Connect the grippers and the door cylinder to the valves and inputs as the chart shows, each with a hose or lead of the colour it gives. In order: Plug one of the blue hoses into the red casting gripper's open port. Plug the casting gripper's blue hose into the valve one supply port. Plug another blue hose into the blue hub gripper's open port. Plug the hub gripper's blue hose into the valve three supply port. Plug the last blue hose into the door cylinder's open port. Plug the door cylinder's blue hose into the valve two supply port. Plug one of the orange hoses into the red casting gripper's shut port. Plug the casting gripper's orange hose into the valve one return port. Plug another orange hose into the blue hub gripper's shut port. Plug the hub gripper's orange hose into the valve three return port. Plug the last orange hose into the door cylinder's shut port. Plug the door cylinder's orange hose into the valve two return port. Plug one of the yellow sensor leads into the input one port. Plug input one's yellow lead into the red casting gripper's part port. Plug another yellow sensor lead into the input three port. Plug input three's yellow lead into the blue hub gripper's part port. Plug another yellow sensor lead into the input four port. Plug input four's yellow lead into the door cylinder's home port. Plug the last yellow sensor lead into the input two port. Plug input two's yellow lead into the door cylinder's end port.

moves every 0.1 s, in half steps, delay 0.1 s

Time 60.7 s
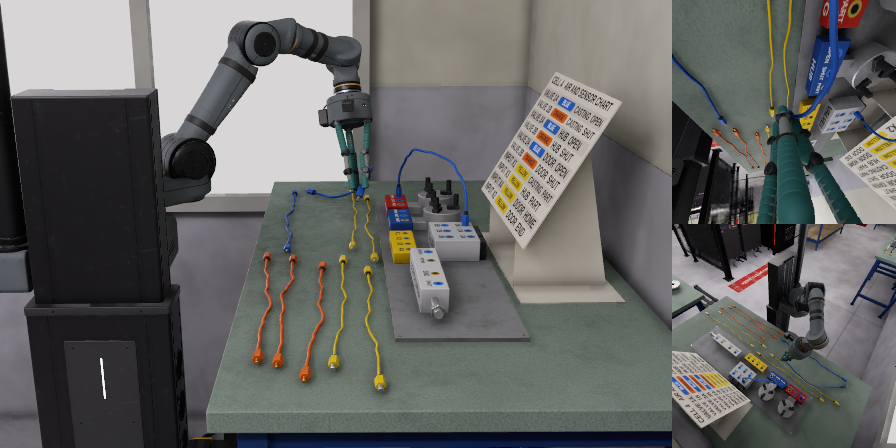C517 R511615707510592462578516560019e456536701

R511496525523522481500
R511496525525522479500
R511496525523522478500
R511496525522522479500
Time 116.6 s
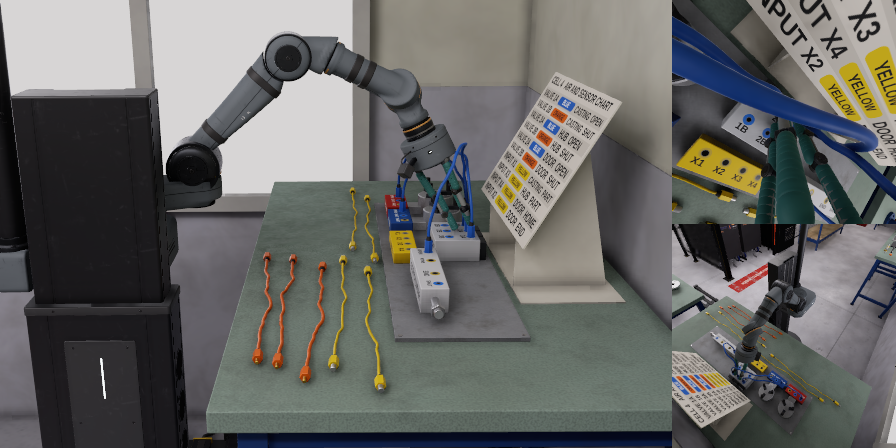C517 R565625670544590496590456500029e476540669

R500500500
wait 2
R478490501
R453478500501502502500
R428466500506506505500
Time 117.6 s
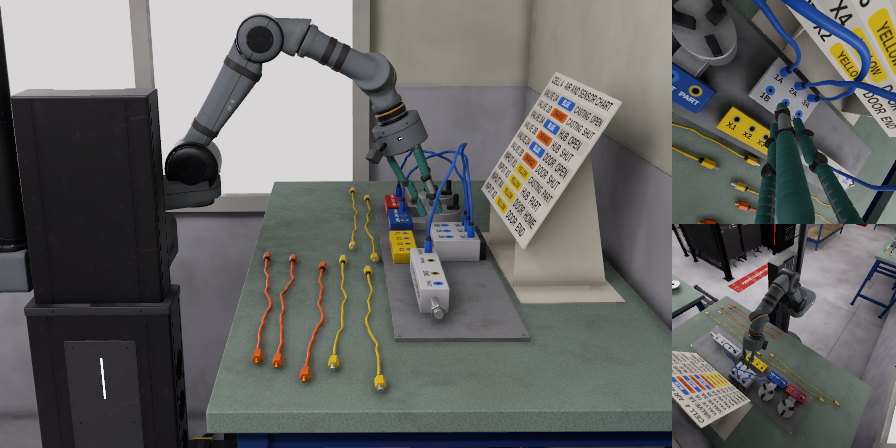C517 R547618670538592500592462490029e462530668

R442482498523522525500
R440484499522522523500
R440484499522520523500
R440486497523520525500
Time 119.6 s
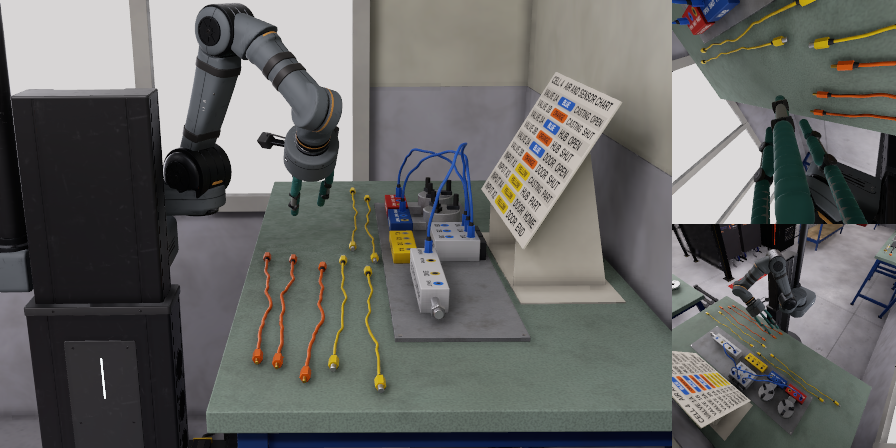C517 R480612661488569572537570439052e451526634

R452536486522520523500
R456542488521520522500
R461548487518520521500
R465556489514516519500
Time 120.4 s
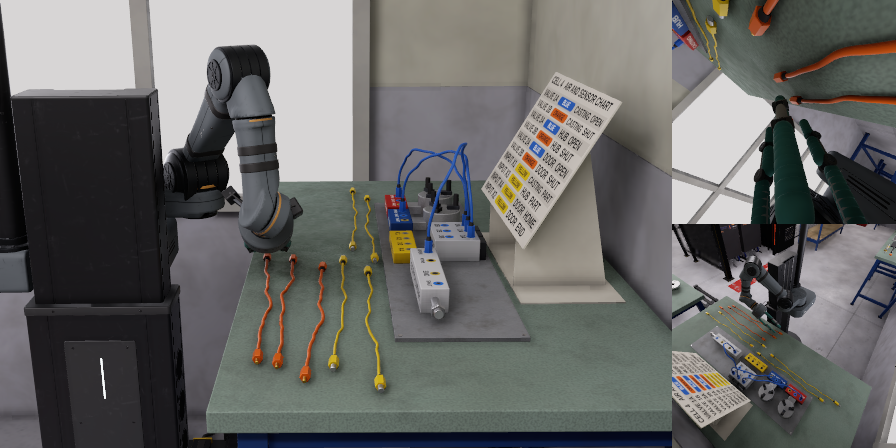C517 R463632657493545589504589455052e459542604

hold
hold
hold
hold
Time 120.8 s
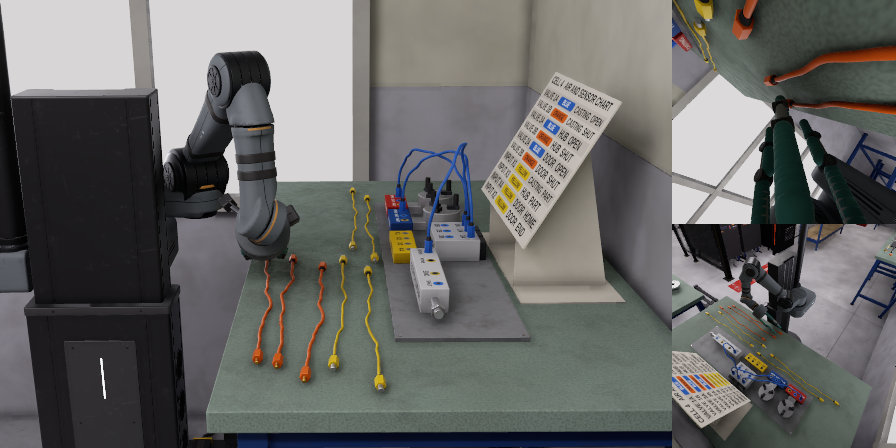C517 R462634657493546588504589454052e459543604

R498506504498502501476
R496512508498504501500
R499516513e500516507
R503520518
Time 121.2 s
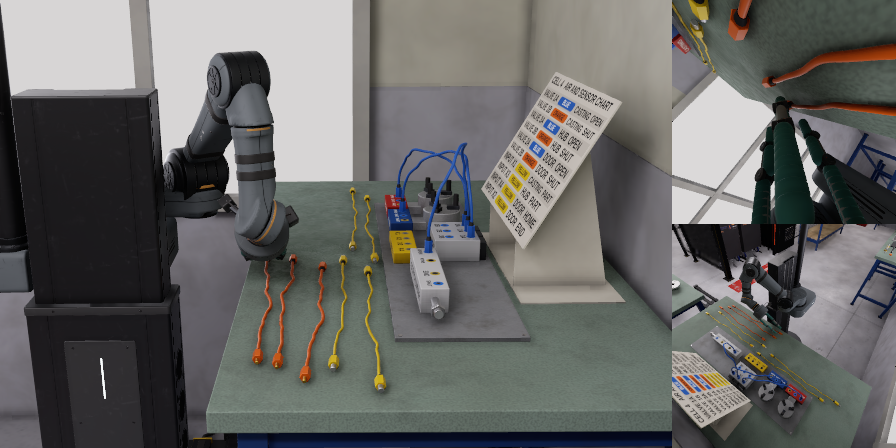C517 R462636658494547588502588453042e459544605

R507518520500500500500
R505514514
R502508506
hold
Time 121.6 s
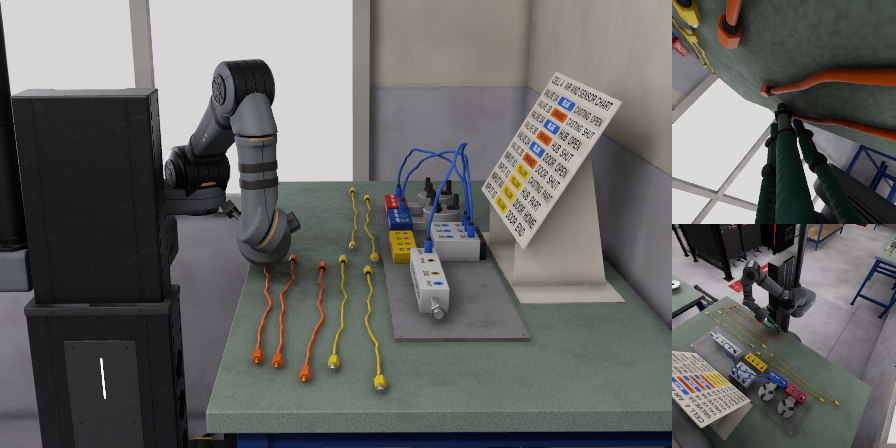C517 R463638661494546589502589454028e461546605

hold
hold
hold
R500506503
R498506501497502500473
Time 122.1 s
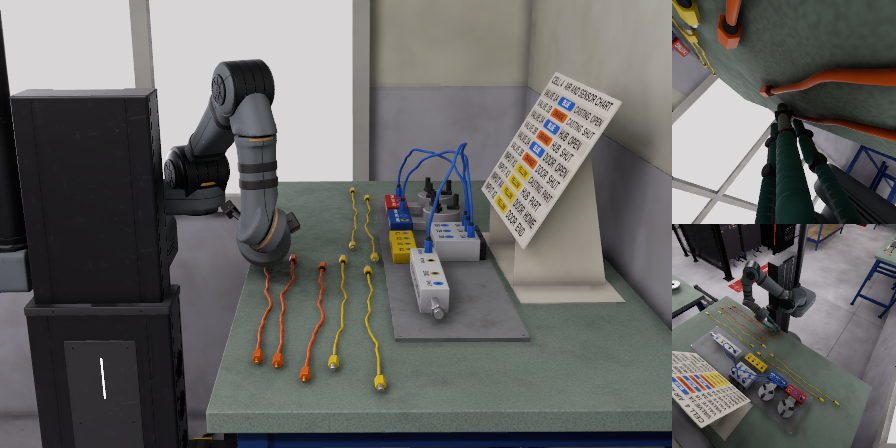C517 R463638661494546589502589454028e461546605

hold
R497508500
hold
hold
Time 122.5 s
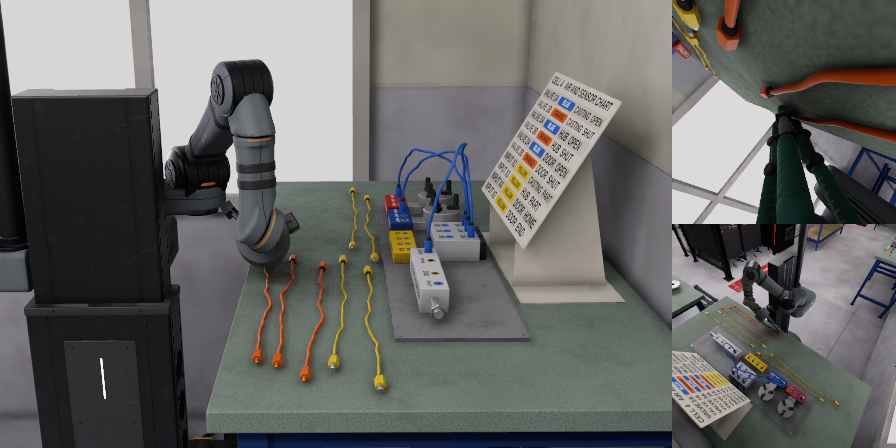C517 R463639661496546589502589454020e460546605

hold
hold
hold
hold
hold
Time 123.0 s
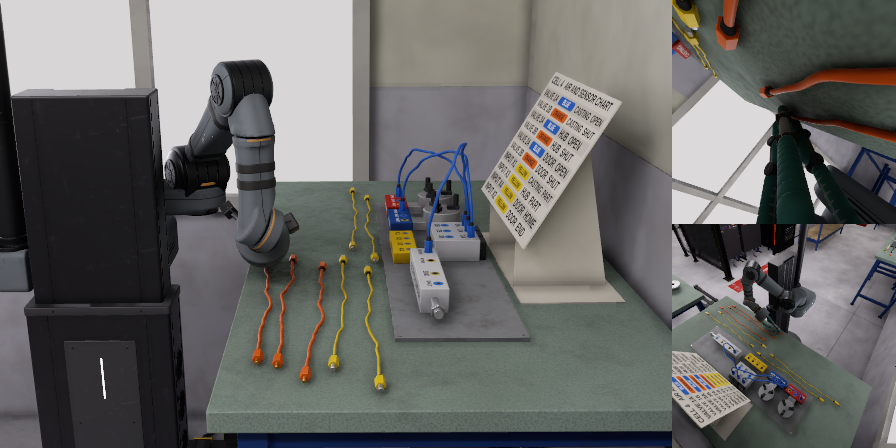C517 R463639661496546588502589454019e460546605

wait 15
R498484504
R498462511497498500500
R500440534494494495500
R503432555492488489500e469436617
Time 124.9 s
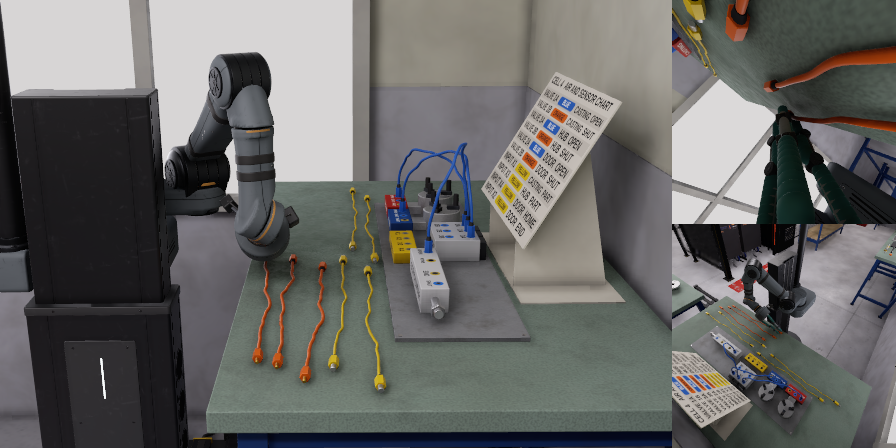C517 R463633662495549587503587451019e457538614

R504442569487484485500e461446643
R502458578484480482500e458454642
R503470582482478479500e453464636
R505476581482478479500e448472628
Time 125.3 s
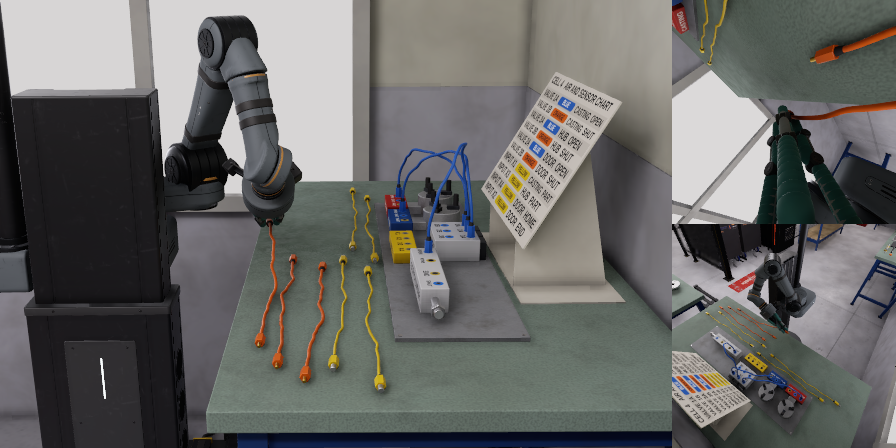C517 R463623676492558581518581443019e450529639

R504480584482480479500
R501484586481480477500
R501488586481480477500
R503488585481480477500
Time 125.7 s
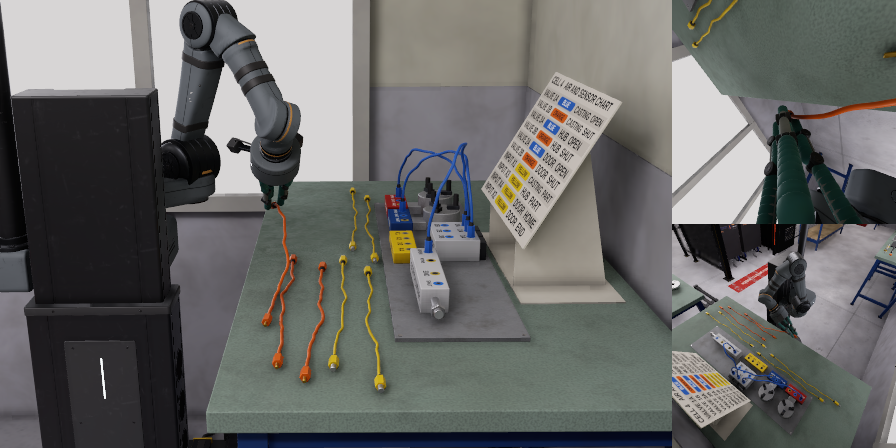C517 R464619694490572569540566437019e437523665

R503488585481480477500
R500490584479480478500
R502490583479478478500
R506490585481480477500
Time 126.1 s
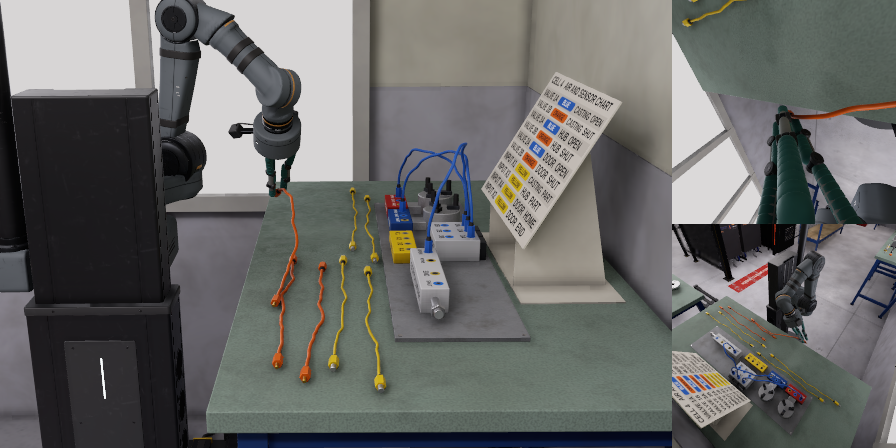C517 R464617712492584554560548435019e422522681

R516490583481480477500
R525492578481480477500
R539492570482480476500
R554492560482480476500
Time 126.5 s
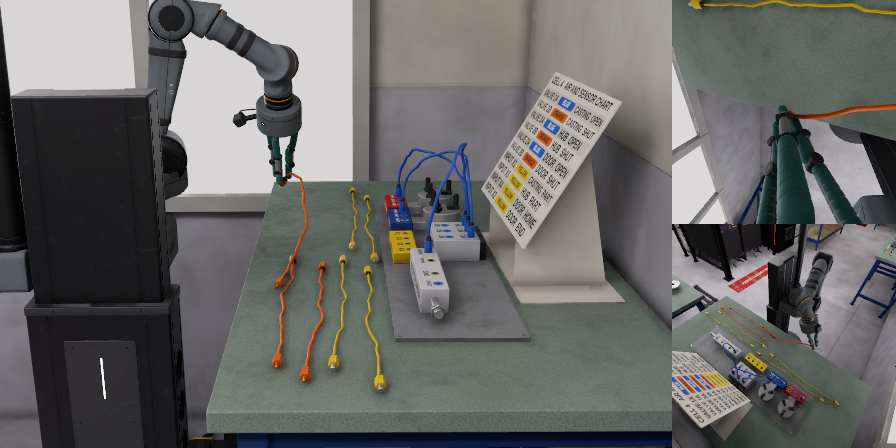C517 R468615733500593537578523442019e417522691

R565494544481480477500
R572496531481480477500
R576496519481480477500
R576496509479480475500
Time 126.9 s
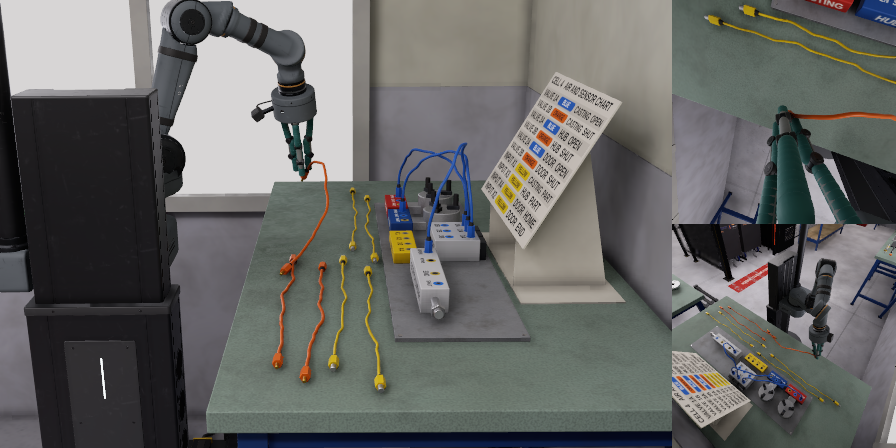C517 R482613742510597523589502454019e426525699

R576498506479478475500
R575500507479478475500
R575500504478480477500
R574500503478480477500
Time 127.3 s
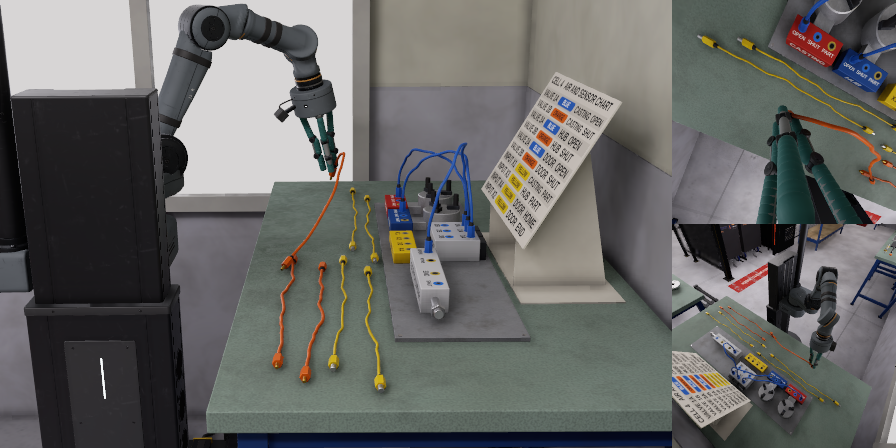C517 R499613744524596510593480471019e433530705

R574504503479480475500
R574508503479480475500
R575512504479480478500
R580520504480482480500
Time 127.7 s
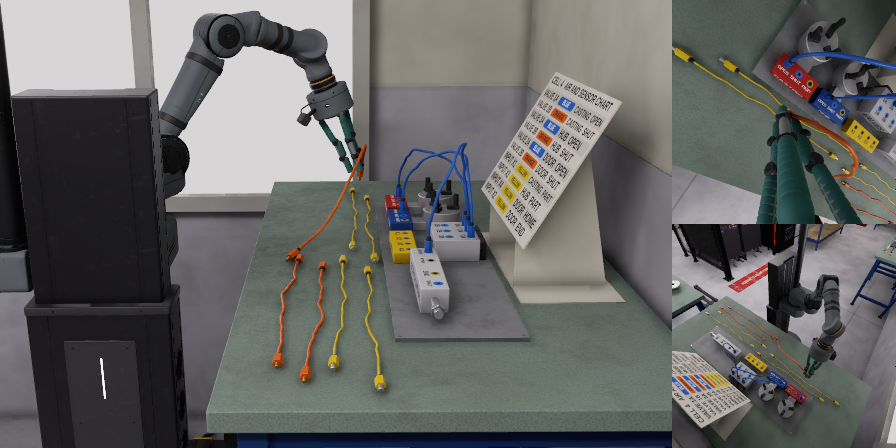C517 R513614745537593501592463488019e438533710

R578528502488488487500
R569530499495494494500
R555526497
R539520496
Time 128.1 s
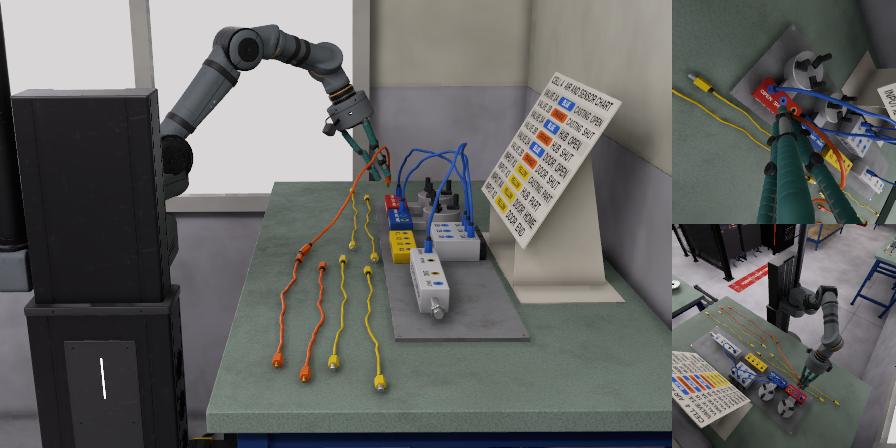C517 R530620745546589496589454501019e450542715

R519512499
hold
hold
hold
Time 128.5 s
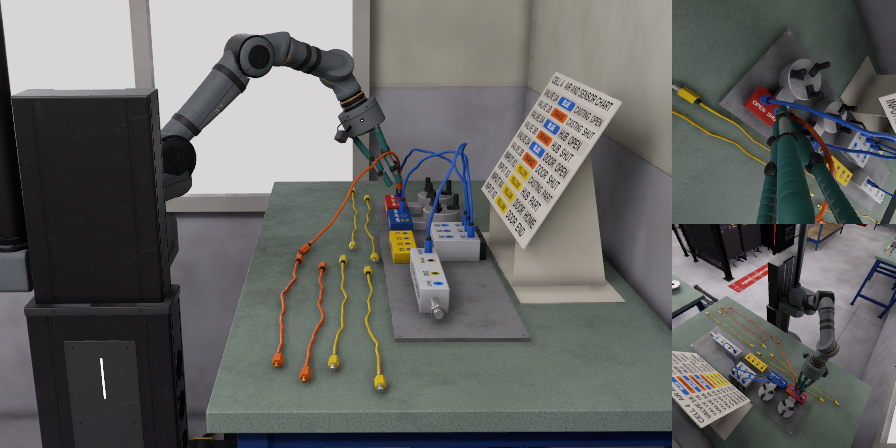C517 R534622745546589496589454501019e452544715

R502500499
hold
hold
hold
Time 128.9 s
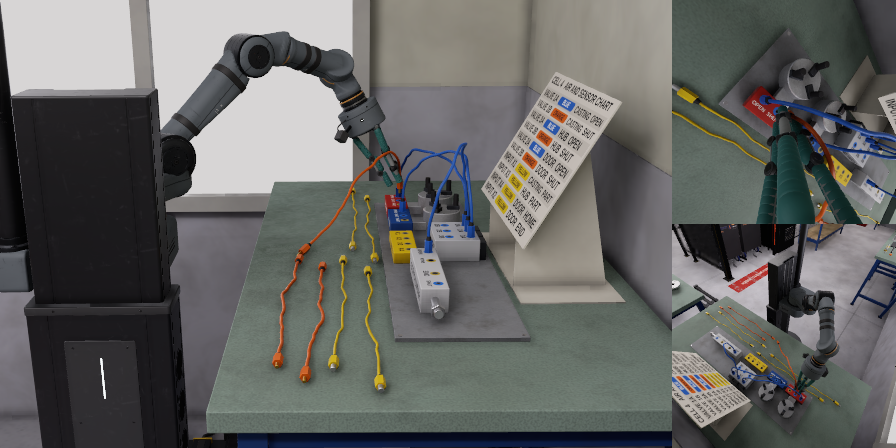C517 R534622745546589496589454501019e452544715

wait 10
R500510500500500497500
R499518498
R497520500500500497500
R500518500
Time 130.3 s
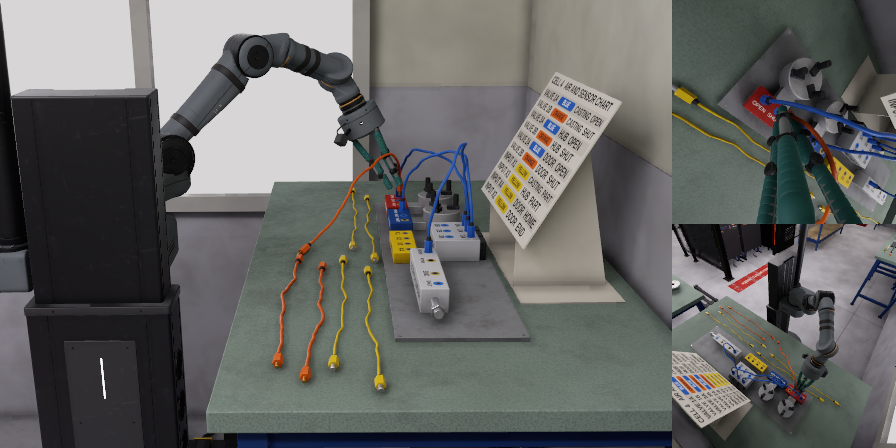C517 R534624745547588497588453501019e452544715

R500516500
R498516501
R498512501
hold
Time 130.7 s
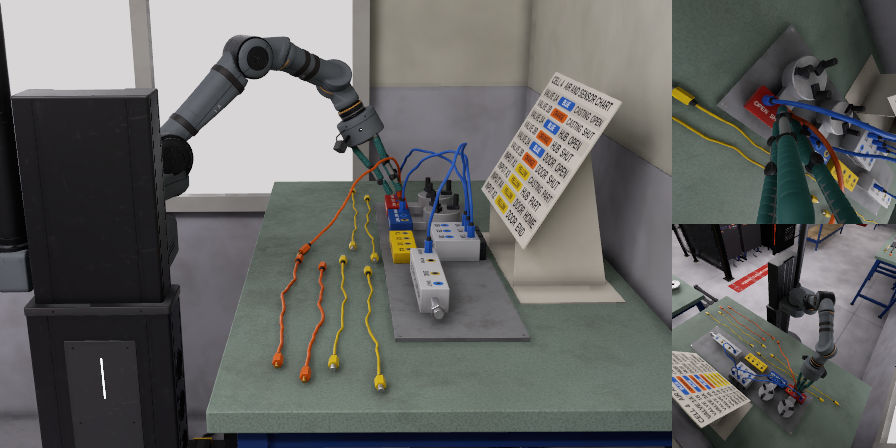C517 R534627745549587497587451500019e451545716

hold
R500506500
hold
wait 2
R498518501
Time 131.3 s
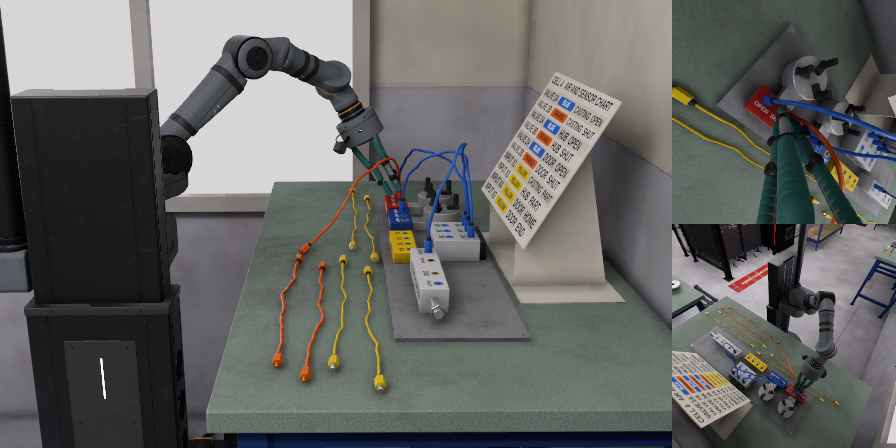C517 R534627745549587497587451501019e451545716

R498528501
R498530501
R498532501
R498532501
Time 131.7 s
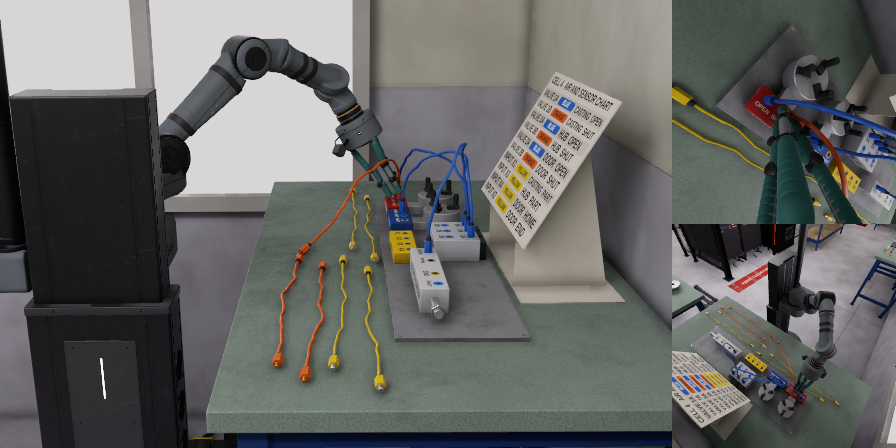C517 R534629745550587497587450500019e451545716

hold
hold
hold
R498514501
R498504501
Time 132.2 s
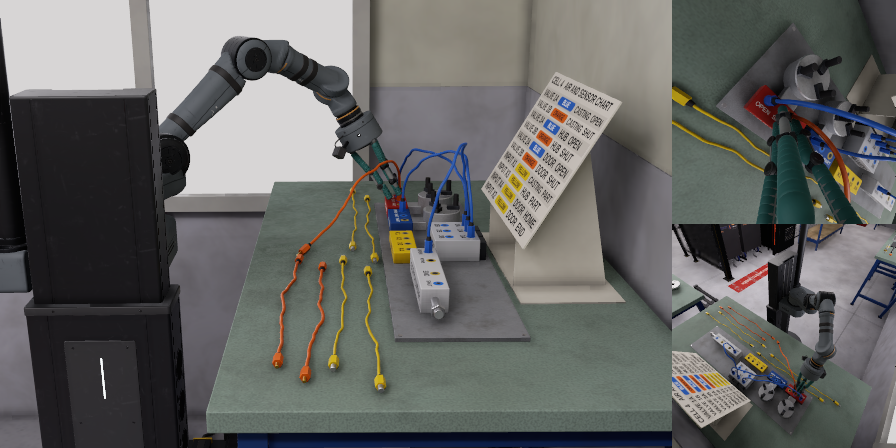C517 R534630745550586497586450500019e451545716

R498500501
R498496501
hold
hold
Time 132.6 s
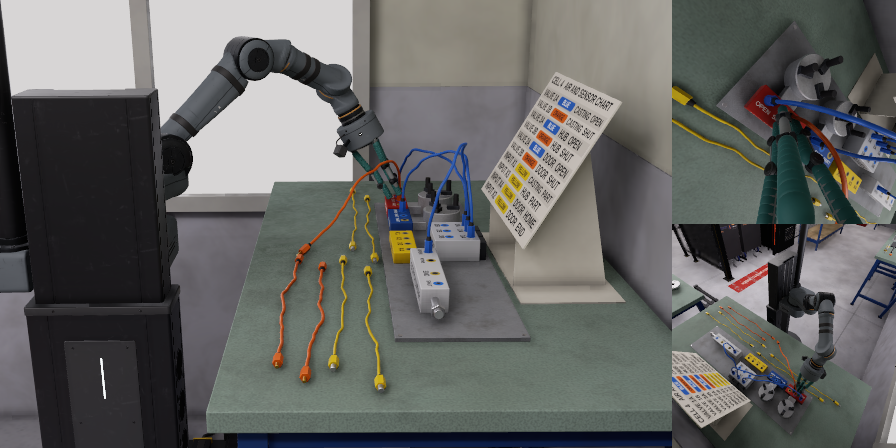C517 R534630745548588497588452500019e452545716

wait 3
R498498501
R498500501500500500510
hold
hold
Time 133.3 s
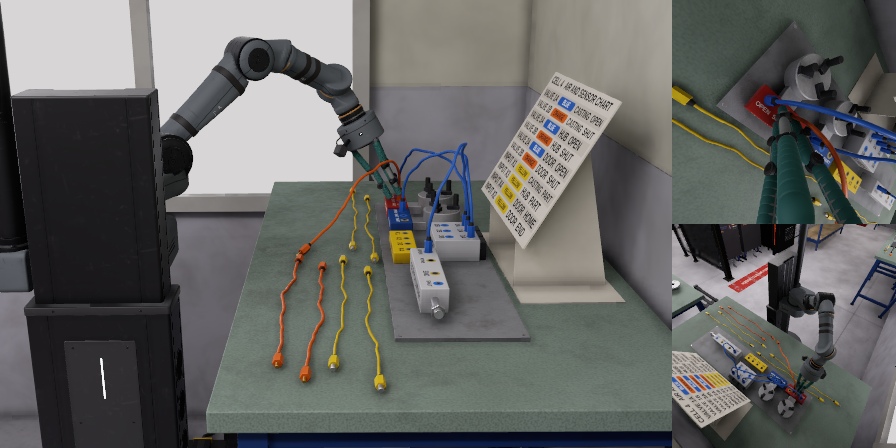C517 R534630745548588497588452500021e452545716

hold
R500502497
hold
hold
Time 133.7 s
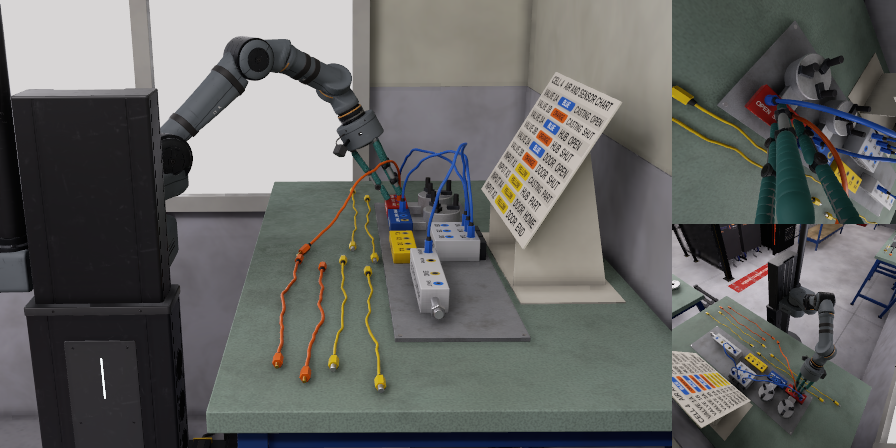C517 R534630745548588497588452500029e452545716

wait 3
R502502499
hold
hold
R479492498
R455478496
R432460488496496505500
R422452475492490513500
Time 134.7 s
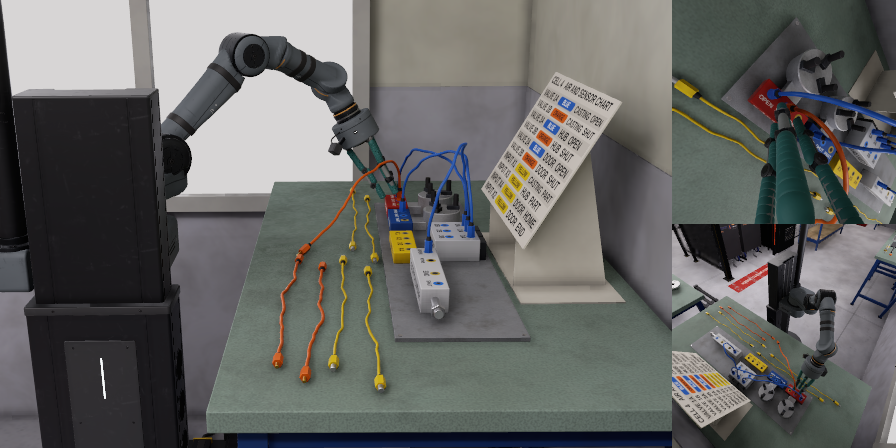C517 R529627745548588497588452500029e447542715

R431454467491486522500
R443460460489482528523
R452464451486480532500
R457468445486480532500
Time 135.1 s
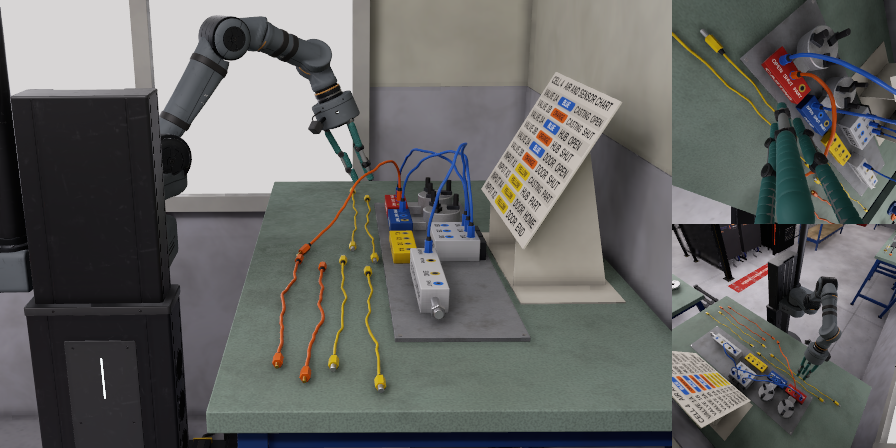C517 R514617738536593495593465512030e440533708

R461476440486480532500
R464482434486480532500
R467486432486480532500
R469490431486480532500
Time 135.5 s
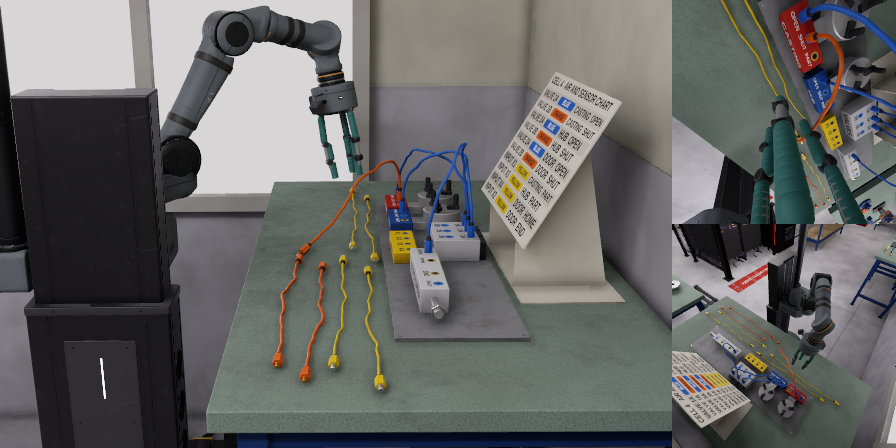C517 R504611723513599489595491531052e445531700

R470494428485480531500
R472498429485480531500
R474500427486480532500
R475502429486480532500
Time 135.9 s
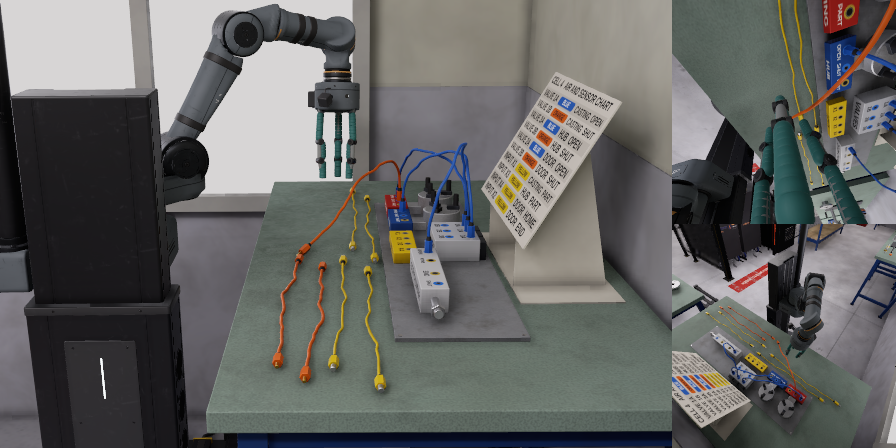C517 R498609707493598480588516545052e451531695

R475508429485480531500
R473514430485480531500
R474522435485480531500
R477532438485480531500
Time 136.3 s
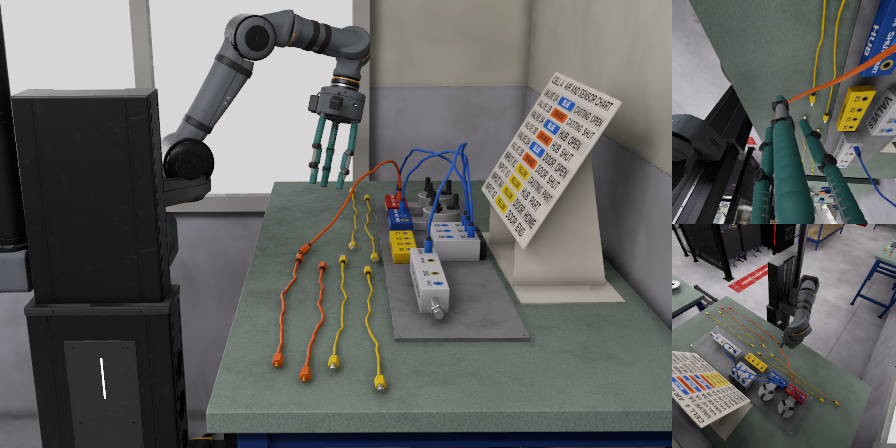C517 R493611693477592470576537554052e456532692

R477542442485480531500
R479550448487480529500
R482558456489484523500
R484560465492490516500
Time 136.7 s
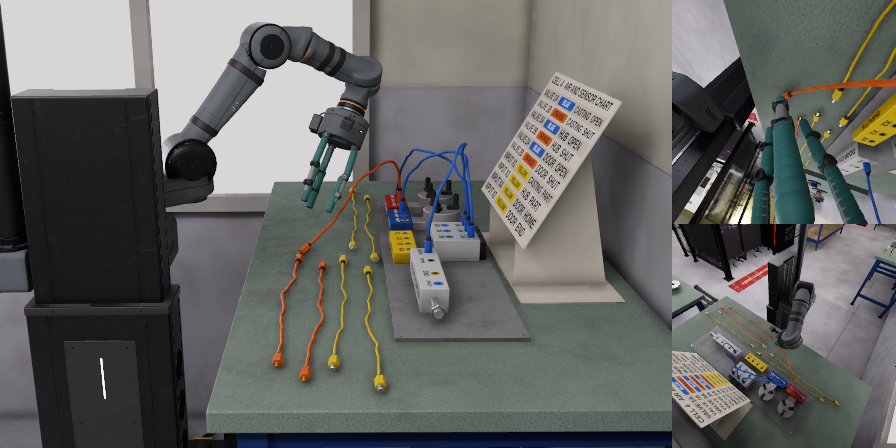C517 R488619680463582456556558560052e464537692

R487550475496494508500
R491536484
R494518492
hold
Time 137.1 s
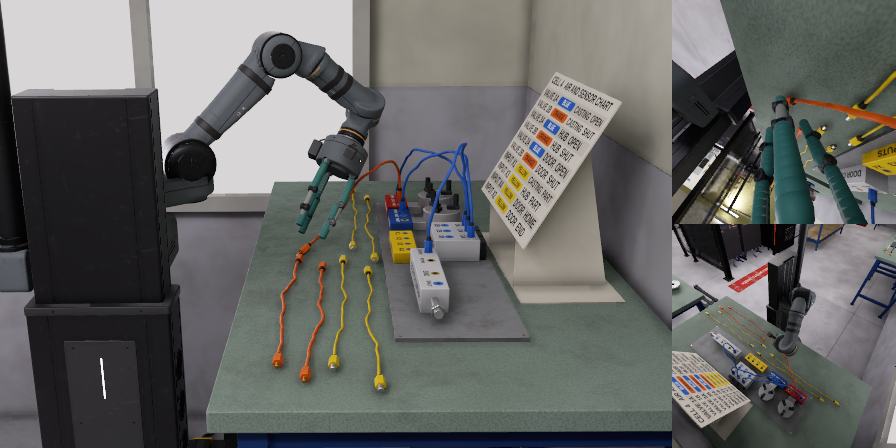C517 R485631674459577451547564560052e469541693

R503500500
hold
hold
hold
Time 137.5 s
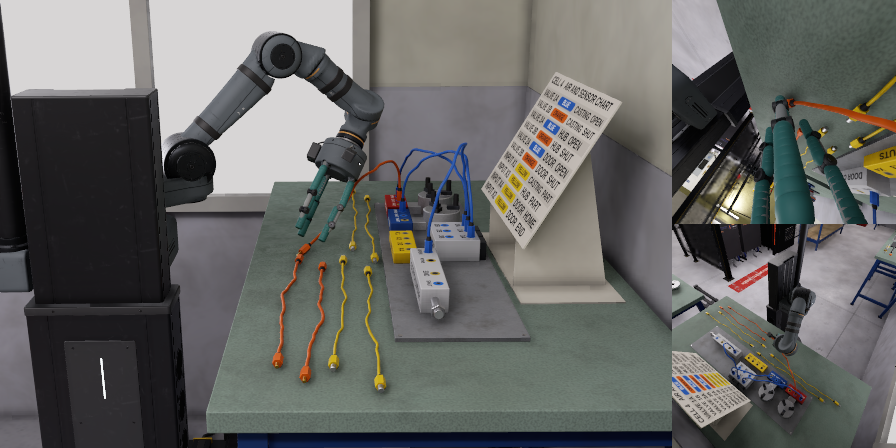C517 R484631674459577451548564560052e469541693

hold
hold
R500498500
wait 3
R500514500497498502476
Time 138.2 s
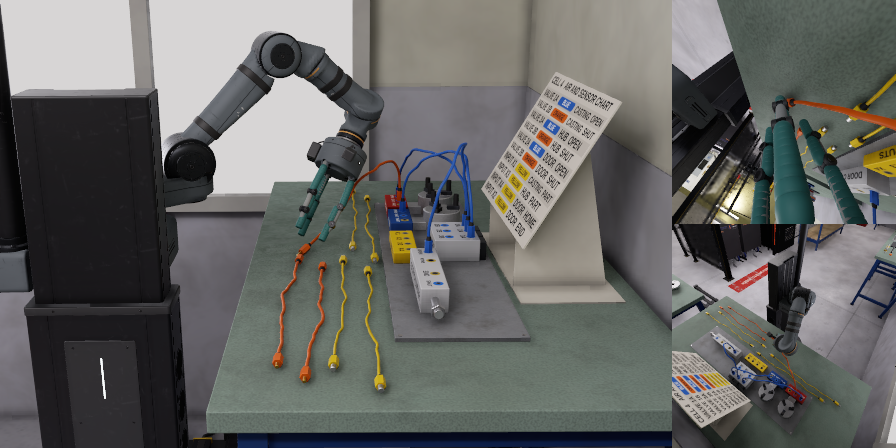C517 R484631674459577451548564560052e469541693

R497526500494494505500
R494534499
R492534499
R492526499500500500500
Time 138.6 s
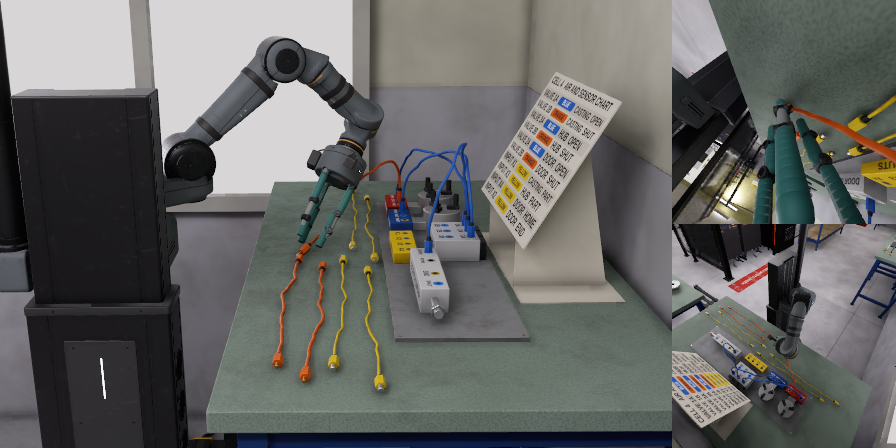C517 R484636674459575448545567560036e471544695

R493516500
R496508501
R497508500500500500500
hold
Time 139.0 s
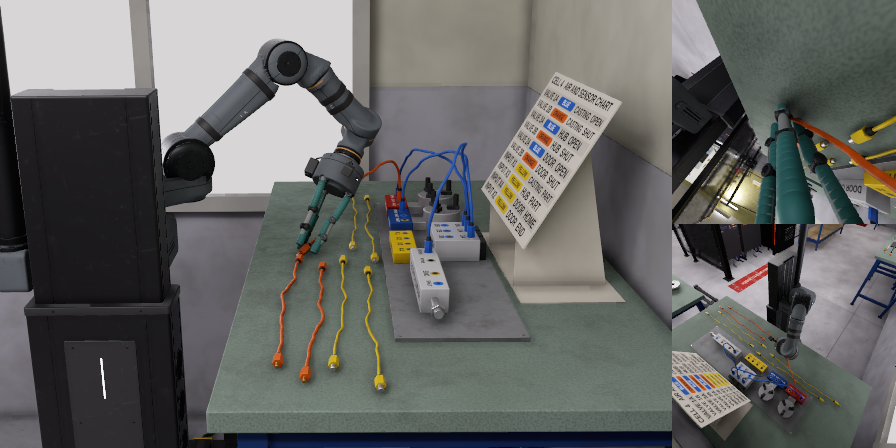C517 R483639674459575447545567559028e471545696

hold
hold
R498498501500502503500
R501492502496502505472
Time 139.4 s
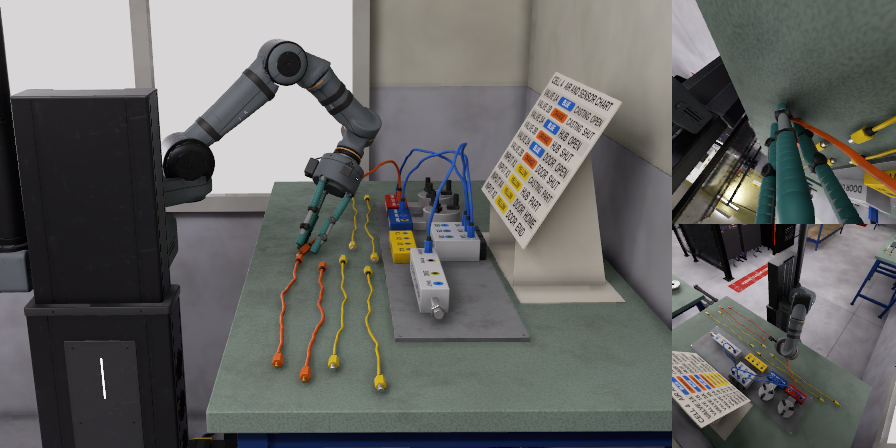C517 R483639674459574447545567559028e471545696

R503492500
hold
R500500500
hold
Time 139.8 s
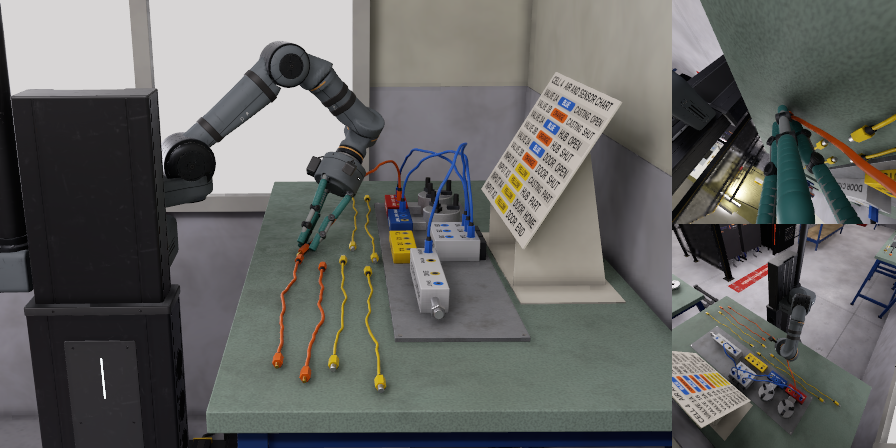C517 R483638674457573446544569558020e473547696

hold
hold
hold
hold
hold
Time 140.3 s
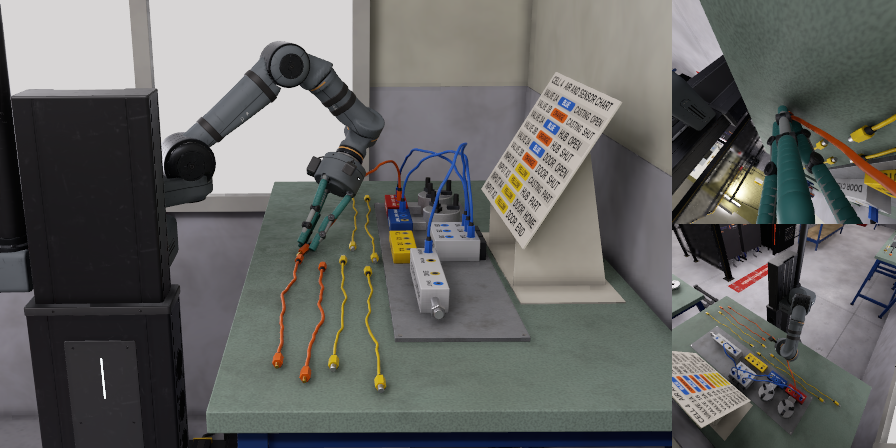C517 R483638674457573446544569558019e473547696

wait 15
R503480500
R508458501500502497500
R522440503504506492500
R536432506505510486500
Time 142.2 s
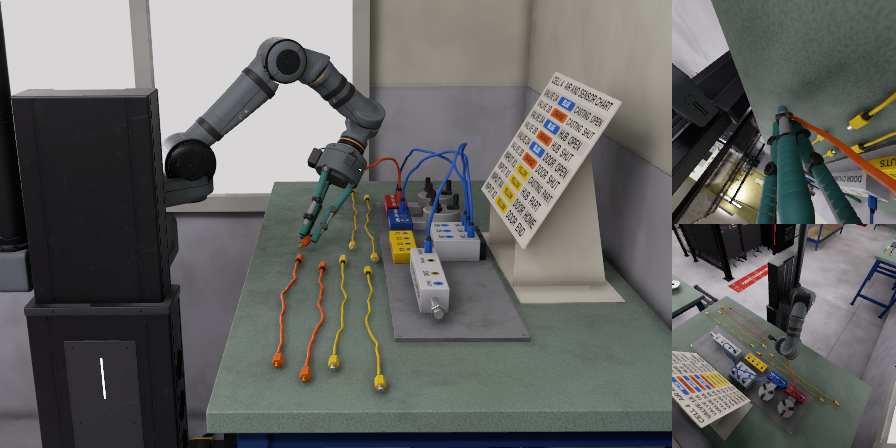C517 R484632674458574447546567558019e471544695

R542442506509514481500
R544458505511518475500
R545468504511520472500
R548472504513518471500
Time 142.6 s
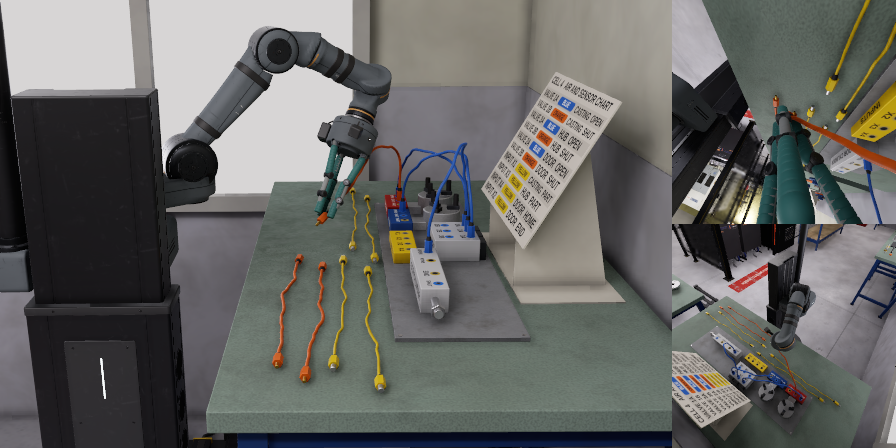C517 R494620676466584458563554556019e467538689

R549476506514518472500
R548478507514520472500
R548480507513520471500
R548482504511518472500
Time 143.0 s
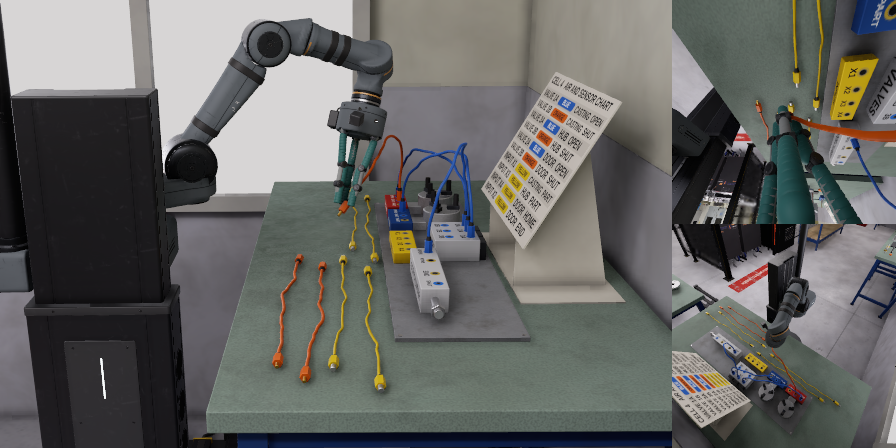C517 R506615677482594472582530548019e463534683

R548484507511518472500e478490494
R548486507513518471500
R548488507513518471500
R546490506513518471500
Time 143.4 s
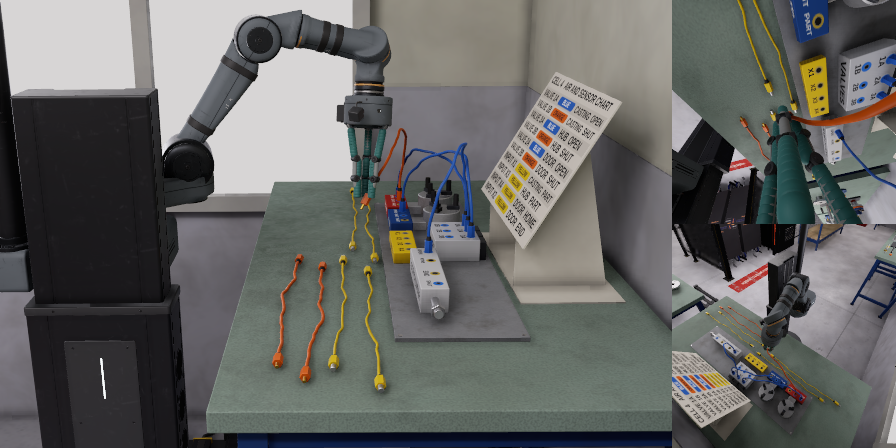C517 R515612679497598482592510539019e460532682

R546490506513518471500
R546492506513518471500
R548496504513518471500
R548500504513518471500
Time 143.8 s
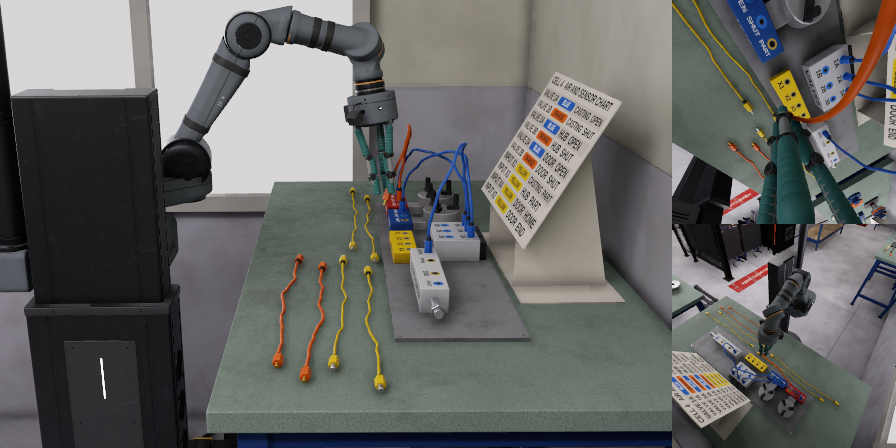C517 R527610680519598491596483523019e455530680

R547502503512518469500
R547504503513518471500
R553510501513518471500
R559518499511518472500
